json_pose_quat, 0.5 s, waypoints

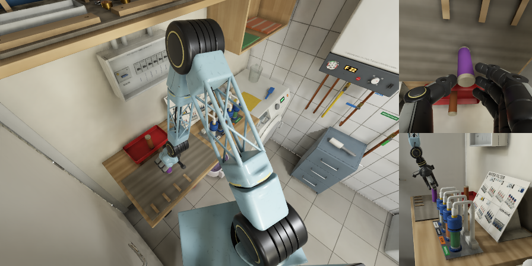R 544 286 135, 26 29 -92, -61 79 8, 36, tips 0 -29 175, 30 27 178, 0 30 178, -30 27 178. Camera 14 189 1044, 61 -12 -78, -19 -98 0
{"arm": {"position": [0.544, 0.286, 0.135], "rotation": [0.171, -0.310, 0.930, 0.098], "gripper": 0.036, "thumb": [0.000, -0.029, 0.175], "index": [0.030, 0.027, 0.178], "middle": [0.000, 0.030, 0.178], "ring": [-0.030, 0.027, 0.178]}}

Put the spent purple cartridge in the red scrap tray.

{"arm": {"position": [0.543, 0.285, 0.141], "gripper": 0.019, "thumb": [0.000, -0.020, 0.173], "index": [0.030, 0.022, 0.176], "middle": [0.000, 0.020, 0.176], "ring": [-0.030, 0.022, 0.176]}}
